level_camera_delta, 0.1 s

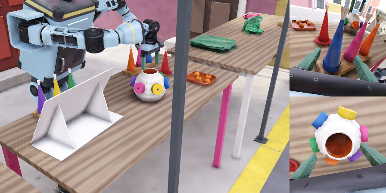R 33 597 1525, 0 100 -1, -61 0 -79, 110. L 10 697 2061, 24 22 -95, -97 0 -25, 84. Base. Camera 797, 0 46 89, 100 0 0

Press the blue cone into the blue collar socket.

R500500500500500500500 L500500500 B500500500
